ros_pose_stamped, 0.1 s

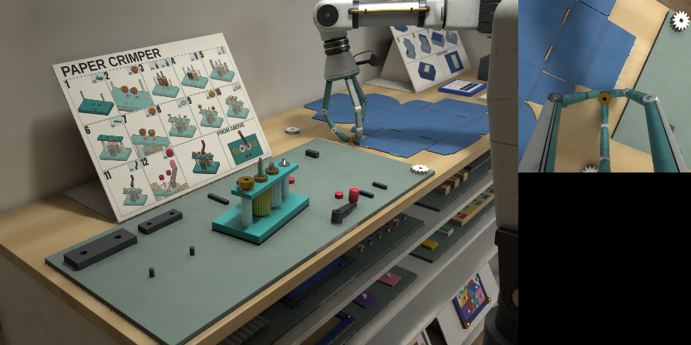R 567 -392 16, -28 -2 -96, 4 100 -3, 23, tips 0 -18 200, 16 9 200, -16 9 199. Base. Camera -152 692 485, 63 -66 -40, -72 -69 -1
pose: {position: {x: 0.5668, y: -0.3922, z: 0.0161}, orientation: {x: -0.024, y: -0.990, z: 0.014, w: 0.139}}
gripper: {position: 0.0234}
thumb: {thumb_x: 0.0000, thumb_y: -0.0179, thumb_z: 0.1996}
index: {index_x: 0.0156, index_y: 0.0090, index_z: 0.2001}
middle: {middle_x: -0.0157, middle_y: 0.0094, middle_z: 0.1993}
base: {forward: 0.0000, left: 0.0000, turn_left: 0.000}

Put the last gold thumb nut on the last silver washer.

pose: {position: {x: 0.5667, y: -0.3922, z: 0.0156}, orientation: {x: -0.024, y: -0.990, z: 0.014, w: 0.139}}
gripper: {position: 0.0079}
thumb: {thumb_x: 0.0000, thumb_y: -0.0129, thumb_z: 0.1976}
index: {index_x: 0.0076, index_y: 0.0040, index_z: 0.1971}
middle: {middle_x: -0.0087, middle_y: 0.0054, middle_z: 0.1973}
base: {forward: 0.0000, left: -0.0001, turn_left: 0.000}
